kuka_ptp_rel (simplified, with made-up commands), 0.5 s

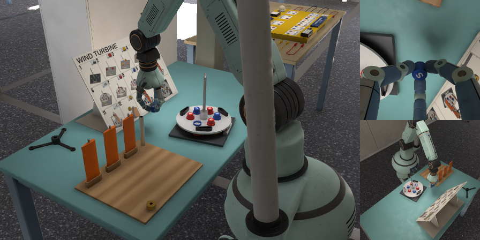R joints 16 22 109 -3 40 2, 416 -146 103, -3 -8 -100, 96 -27 0, 17, tips 0 -17 146, 14 8 147, -15 9 146. Torso joints 230. Base. Camera -242 794 713, 44 -75 -50, -86 -50 0

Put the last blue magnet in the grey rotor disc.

PTP_REL {A1 6.69, A2 -9.36, A3 18.02, A4 1.84, A5 -10.35, A6 -24.58}
GRIP(2.3)
SET_thumb({thumb_x 0.0, thumb_y 2.4, thumb_z -0.7})
SET_index({index_x -3.4, index_y -2.0, index_z -1.9})
SET_middle({middle_x 2.9, middle_y -2.9, middle_z -1.1})
